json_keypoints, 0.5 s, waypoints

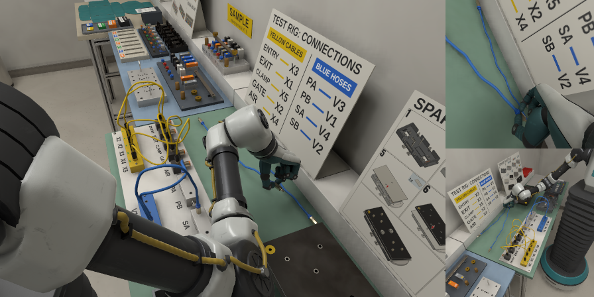R 376 -514 908, -30 -7 -95, 62 -77 -14, 1, tips 18 34 107, 18 56 108, 6 45 63, -10 43 56, -22 42 51. Base. Camera -151 -354 1480, 77 -4 -64, -5 -100 0
{"arm": {"points": [412.6, -506.2, 1022.6, 369.8, -505.8, 910.0, 383.1, -522.3, 906.9], "thumb": [18.3, 34.4, 106.9], "index": [18.5, 56.4, 107.9], "middle": [6.2, 45.3, 62.9], "ring": [-10.4, 42.7, 56.2], "little": [-22.1, 42.0, 51.1]}, "base": [0.0, 0.0, 0.000]}

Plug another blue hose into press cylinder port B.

{"arm": {"points": [411.7, -491.9, 1073.3, 354.6, -462.3, 971.4, 370.2, -470.8, 962.2], "thumb": [20.5, 56.6, 92.7], "index": [23.0, 36.6, 93.4], "middle": [6.2, 45.4, 63.0], "ring": [-10.7, 42.3, 55.7], "little": [-21.7, 42.1, 51.2]}, "base": [-0.2, -0.3, 0.000]}
